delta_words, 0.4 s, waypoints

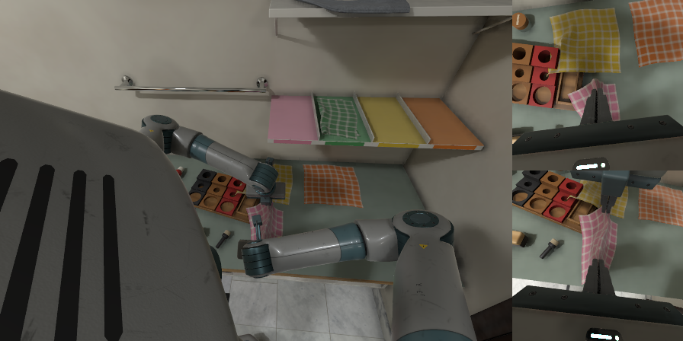R 7 737 389, 6 82 57, 100 -1 -9, 3. L 27 738 565, 7 93 37, 99 -4 -9, 2. Base. Camera 834, -2 71 71, 100 3 0

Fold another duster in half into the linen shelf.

R right 17 up 56 near 6 tipright 2 close 1 L right 14 up 56 near 6 tipnear 1 tipright 6 close 1
